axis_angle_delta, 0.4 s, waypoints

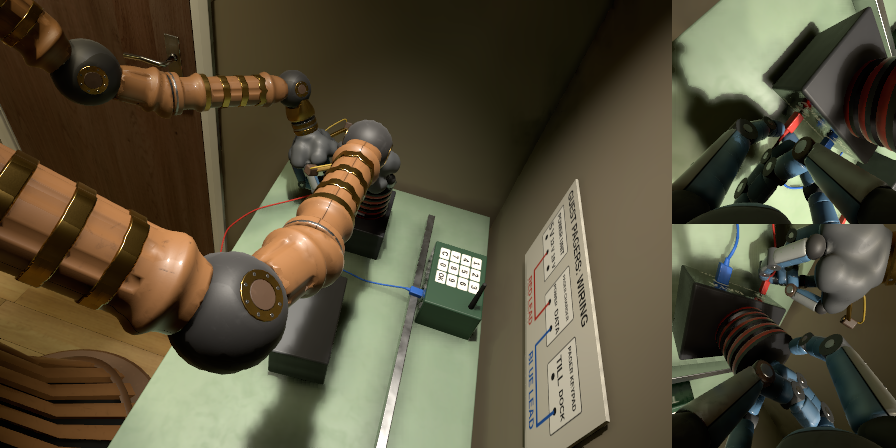R 842 -28 189, 46 51 -73, 72 27 64, 0, tips 0 34 114, 23 0 179, 0 -7 139, -21 1 177. L 813 60 44, 21 -42 -88, 68 -59 44, 0, tips 0 -35 115, 11 -2 178, 0 7 139, -10 -1 178. Base. Camera 317 -643 832, 42 55 -72, 86 -49 13

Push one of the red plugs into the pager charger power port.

right position: -0.1 0.1 -0.5; rotation: 0.00 0.99 0.15 0.6; thumb: 0.0 0.0 0.7; index: 0.0 0.0 0.0; middle: 0.0 -0.5 -0.9; ring: -0.5 -0.9 0.3
left position: 0.3 -0.3 0.0; rotation: -0.70 -0.71 -0.03 0.2; thumb: 0.0 0.1 0.6; index: -1.2 0.3 -0.7; middle: 0.0 0.6 -0.9; ring: 1.1 0.2 -0.7
